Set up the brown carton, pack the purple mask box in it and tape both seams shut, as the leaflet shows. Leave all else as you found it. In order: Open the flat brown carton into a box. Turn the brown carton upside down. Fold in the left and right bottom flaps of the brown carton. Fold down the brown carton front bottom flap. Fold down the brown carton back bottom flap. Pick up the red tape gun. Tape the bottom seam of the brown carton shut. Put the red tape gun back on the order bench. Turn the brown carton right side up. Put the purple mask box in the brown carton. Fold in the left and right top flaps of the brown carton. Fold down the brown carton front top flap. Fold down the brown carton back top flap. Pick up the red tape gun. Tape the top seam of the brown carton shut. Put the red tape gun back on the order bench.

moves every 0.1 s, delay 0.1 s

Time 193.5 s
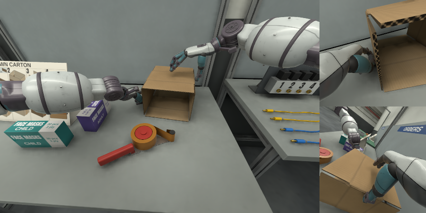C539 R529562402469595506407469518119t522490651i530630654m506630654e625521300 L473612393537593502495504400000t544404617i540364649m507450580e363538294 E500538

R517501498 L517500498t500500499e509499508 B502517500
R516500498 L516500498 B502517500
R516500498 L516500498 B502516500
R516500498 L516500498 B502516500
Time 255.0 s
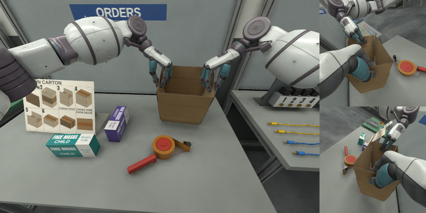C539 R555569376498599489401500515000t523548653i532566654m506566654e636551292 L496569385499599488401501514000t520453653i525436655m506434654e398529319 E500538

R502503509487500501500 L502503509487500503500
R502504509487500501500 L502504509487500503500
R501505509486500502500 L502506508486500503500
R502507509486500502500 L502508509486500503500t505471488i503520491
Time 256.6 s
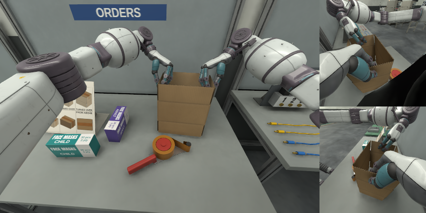C539 R557572382493587451401500515000t523547653i532565654m506565653e620552306 L497572390493586450401500515000t524454653i534437655m506435654e425534327 E500538

R500502500 L500502500
R500504500e501498499 L500504500
R500505500 L500505500
R500504500 L500504500
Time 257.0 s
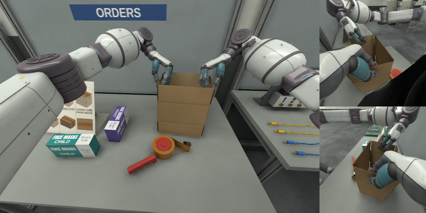C539 R557573382493587451401500515000t523547653i532565654m506565653e620553305 L497573390493586450401500515000t524454653i534437655m506435654e425535327 E500538

R500499500 L500499500
Lt500470488i494520491m501507497
hold
hold
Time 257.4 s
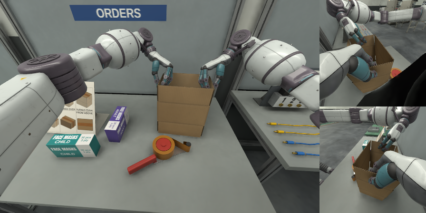C539 R557573382493587451401500515000t523547653i532565654m506565653e620553306 L497573390493587450401500515000t524454653i534437655m506435654e425535327 E500538

hold
R500500500
hold
R500501500 L500501500
R500502500 L500503500
R500503500 L501504500
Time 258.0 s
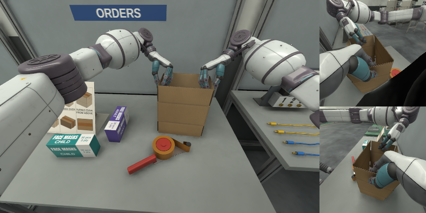C539 R557574382493587451401500515000t523547653i532565654m506565653e620553306 L497573390493586450401500515000t523453653i532436655m506435654e426535327 E500538

R500503500 L501504500
R501503500 L500505500
R501503500 L500506501
R500500501 L500500501
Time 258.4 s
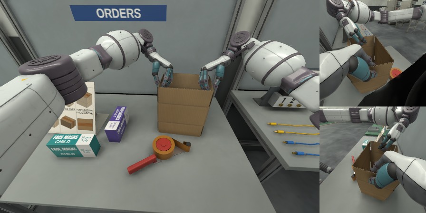C539 R557575382493587451401500515000t523547653i532565654m506565653e620553306 L498574390493587450401500515000t523453653i532436655m506435654e426536327 E500538

hold
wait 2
R500501500
hold
Rt502524491i496482492m500495498 Lt501474489i497519491m500506497
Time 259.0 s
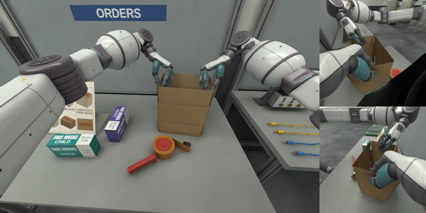C539 R557574382493587451401500515000t523547653i532565654m506565653e620553306 L498574390493587450401500515000t523453653i532436655m506435654e426536327 E500538

Rt501510497i498493497m500498499 Lt500489496i498508497m500502499
Rt501500500i501500500m501500500 Lt501500500i501500500m501500500
Rt502499500i504501500m500501500 Lt502501500i504499500m500499500
hold
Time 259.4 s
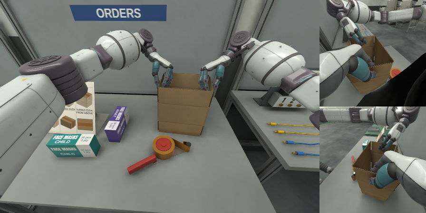C539 R557575382493587451401500515000t523546653i530566654m506566653e620553305 L498574390493587450401500515000t522454653i530436655m507434654e426536327 E500538

Rt500500499i501500500m500501500 Lt501500500i501499500m500499500
Rt500498500i501502500m500502500 Lt501501500i501498500m500498500
Rt500494500i501508500m500508500 Lt500505500i501491501m500493500
Rt499490500i499513499m500511500 Lt499509499i499488499m500490499
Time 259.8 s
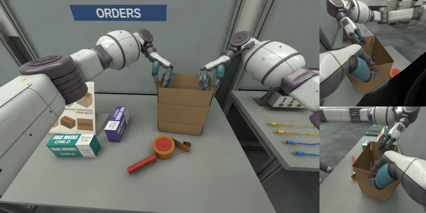C539 R557575382493587451401500515004t523544653i533568654m506568653e620553305 L498574390493586450401500515004t523456654i532433655m507432654e426536327 E500538

Rt499489500i498514500m500513501 Lt499510500i498487499m500489500
Rt499489500i498512500m500513501 Lt499511500i498489499m499489500
Rt499492501i498509501m500510501 Lt499510500i499489500m499489501
Rt499496500
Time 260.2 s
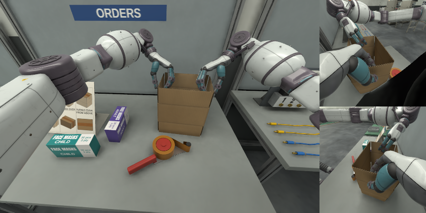C539 R557575382493587451401500515029t522533653i531583654m506582654e620553305 L498574390493586450401500515026t522466653i530420654m506420654e426536327 E500538

Lt500502500m500496500
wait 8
Rt500499500m500501500 Lm500499500
R500492499t500495500i500504500m500504500 L500493499t500504500i500496500m500496500
R500483498t500493500i500506500m500506500 L500483498t500506500i500494500m500494500
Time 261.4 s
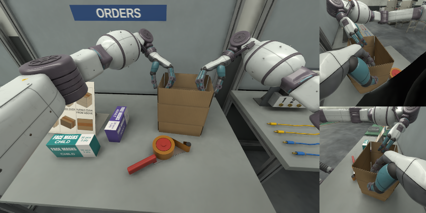C539 R557575382493587451401500515038t521529653i530588655m506587655e620553305 L498574390493586450401500515039t521472653i530412655m506412654e426536327 E500538

R500476498 L500476498
R500476497 L499476497
R500477498 L500477498
R500478498 L499478498500499500500e497487499
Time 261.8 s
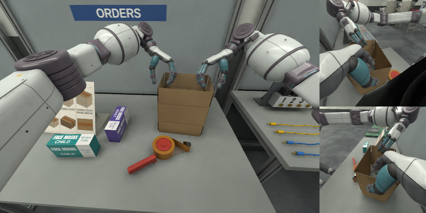C539 R557567381493587451401500515050t521523653i530593655m506593655e620550306 L498567390493587450401500515050t521477653i530407655m506407654e425532327 E500538

R496484497500505499500 L496483497501494500500t500504500i500497500m500497500
R492493495502510497500 L491489494503488500500t500507500i500493500m500493500
R490499494503514496500 L487494492503485499500t500510500i500491500m500490500
R488498494503515496500e521497484 L486493492504484499500t500511500i500489500m500489500e447498485
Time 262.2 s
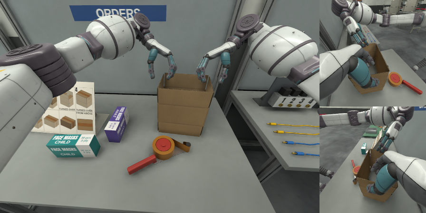C539 R556560380491587452402501520051t521522653i530594655m506593655e622548304 L497559388495587451400499509054t521479653i530405655m506405654e417529325 E500538

R489499494503515496500 L487495492504483499500t500511500i500489500m500489500
R490499494504515496500 L489495492504483498500t500511500i500489500m500489500
R490499495504515496500 L489493492504484498500t500512500i500489500m500489500
R490500495504515496500 L488494491504484498500t500512500i500489500m500489500e458493479
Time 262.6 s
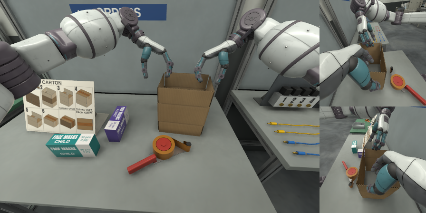C539 R551559378488590458409507540051t521522653i530594655m506593655e631546298 L492556385506590456401500486080t521492653i530391655m506391655e397527318 E500538

R489500494504515496500 L488495491504484499500t500512500i499492500m500489500
R489498494504515496500 L488494492504483499500t501510499i499491500m500489500
R489502493503515496500 L488497492504483499500t501508498i500493499m500491500
R489499495503515496500 L488494493504484498500i500494499
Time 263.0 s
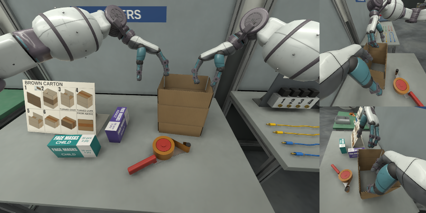C539 R546561376486593467422510561051t521522653i530594655m506593655e636545293 L487555382517592466408502461113t521509653i530377655m506375655e381526310 E500538

R489499495504515496500 L488494492504484499500t500503499
R489499495504515496500e505497496 L488494491504484499500e472489476
R489499494504515496500 L489494491504484499500
R489499494503515496500 L489494491504484499500
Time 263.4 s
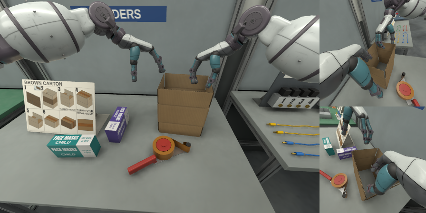C539 R542560374485595474436511576051t521522653i530594655m506593655e639543289 L483553379524594475418506442119t521514652i530370654m506370655e368523300 E500538

R489497495504514495500 L489492492504484499500
R489500494503514495500e500489500 L489495492504484500500
R488500494503515495500 L489496492504484500500
R489499495504515496500 L489495491504485500500
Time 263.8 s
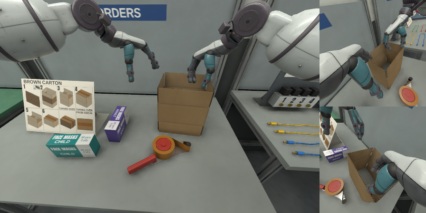C539 R537559372487597482454510588051t521522653i530594655m506593655e640539289 L479549376530594486434510425119t521514652i530371654m506370655e358516290 E500538

R489500495504514495500 L489495491504485500500e486487480
R488499495504514495500 L490495492504484500500
R487500494503514495500 L491494491504484500500
R488500494503515495500 L490495491504484500500
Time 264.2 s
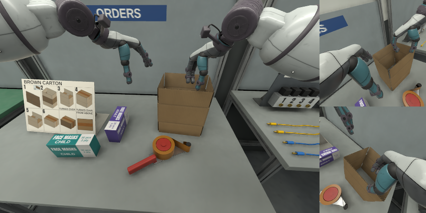C539 R532559370490599489475508597051t521522653i530594655m506593655e638536291 L475547373532595499453515413119t521514652i530371654m506370655e352512281 E500538

R488499495503515495500 L490495492504484500500
R488500495503514495500 L490495492504484499500e494493489
R488500495503514495500 L491495492504484500500
R488499495503514495500 L491494492503485500500
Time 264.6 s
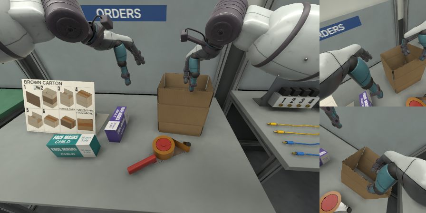C539 R527559368495600496500504600051t521522653i530594655m506593655e632533297 L470545370531594514478521405119t521514652i530371654m506370655e349510276 E500538

R491501496502510496500 L494498494502490500500
L497499498
L500500500500499501500
hold
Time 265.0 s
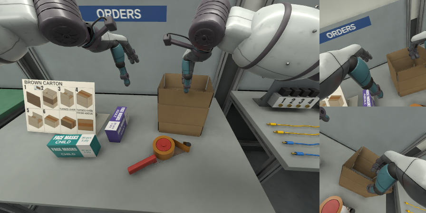C539 R524559366499600500515500599051t521522653i530594655m506593655e627531302 L467544368529593522493525403119t521514652i530371654m506370655e348509274 E500538

hold
hold
hold
hold
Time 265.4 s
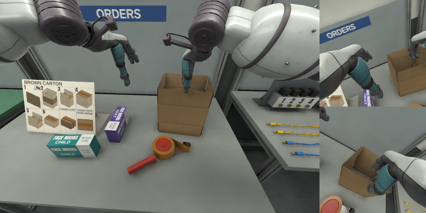C539 R524559366499600500514500599051t521522653i530594655m506593655e626531302 L467544368528593522493525403119t521514652i530371654m506370655e348509274 E500538

hold
hold
hold
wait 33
R500507499t500502501i500498500m500499500
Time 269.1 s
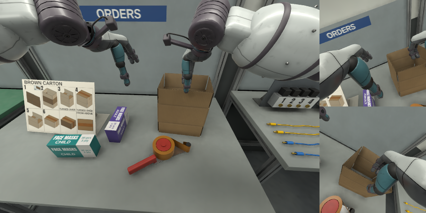C539 R524559366499600500514500599051t521522653i530594655m506593655e627531302 L467544368528593522493525403119t521514652i530371654m506370655e348509274 E500538

R499514499t500505501i500495500m500495500
R499518499t500506500i500494500e502505499
R499517500i500497499m500498499 Le500498499
R499516499t501511498i500493499m500496499
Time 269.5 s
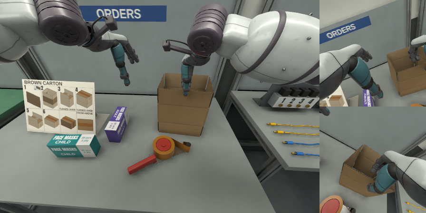C539 R523564366499600500514500599043t521526654i530589655m506590655e627532301 L467543368528593522493525403119t521514652i530371654m506370655e348509274 E500538

R499516499t500501500i500498500m500499500
R499518499t500505499i500496500m500497500
R499516500t499496501i500503501m500500501
R499510500
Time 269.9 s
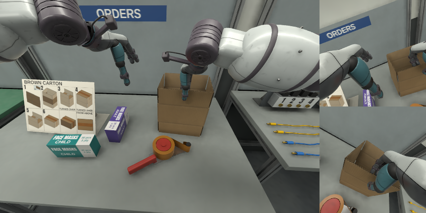C539 R523571366499600500514500599034t522531653i530585654m506587654e627536301 L467544368528593522493525403119t521514652i530371654m506370655e348508274 E500538

Ri500503500
hold
Rt500503500i500497500m500497500
Rt500506500i500495500m500494500
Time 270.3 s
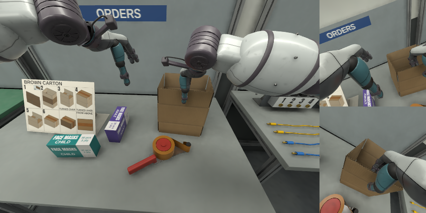C539 R523573366499600500514500599038t521529654i530588654m506587655e628537301 L467544368528593522493525403119t521514652i530371654m506370655e348508274 E500538

Rt500506500
Rt500506500i500494500m500494500
Rt500505500i500495500m500494500
Rt500505500i500495500m500494500
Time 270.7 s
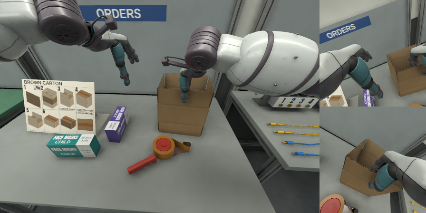C539 R523573366499600500514500599026t521535654i530582655m506581655e628537301 L467544368528593522493525403119t521514652i530371654m506370655e348508274 E500538

Rt500505500i500495500m500494500
Rt500505500i500495500m500494500
Rt500505500i500495500m500494500
Rt500505500i500494500m500494500
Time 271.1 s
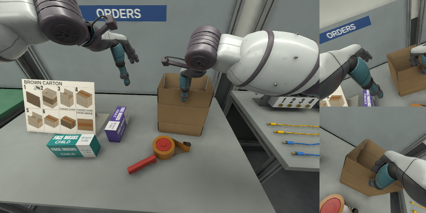C539 R523573366499600500514500599011t521542654i530575655m506573655e628537301 L467544368528593522493525403119t521514652i530371654m506370655e348508274 E500538

Rt500505500i500494500m499494500
Rt500505500i500494500m499494500
Rt500506500i500494500m500498499
Rt500506498i500496499m501497498
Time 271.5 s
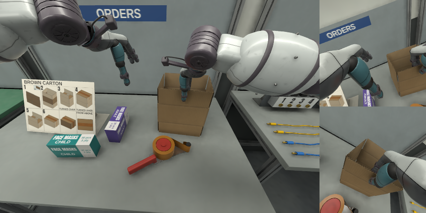C539 R523573366499600500514500599001t521546654i530568655m505567656e628537301 L467544368528593522493525403119t521514652i530371654m506370655e348508274 E500538

R500501500500501500500t502517493i500491495m501493496
Rt503527488i499484492m501489494
R500500500t503528487i499483492
Rt503528488m501488494
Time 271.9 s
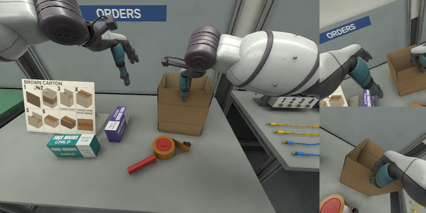C539 R523573366499600500515500599000t522549653i530566654m506567655e627537301 L467544368528593522493525403119t521514652i530371654m506370655e348508274 E500538

hold
hold
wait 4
R504499500500495500500
R508499500500490500500
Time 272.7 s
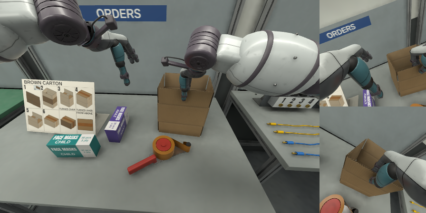C539 R523573366499600500515500599000t522549653i529566654m507567655e627537301 L467544368528593522493525403119t521514652i530371654m506370655e348508274 E500538

R510500500500488500500
R510500501500488500500
R510500501500488501500
R509500501500488501500
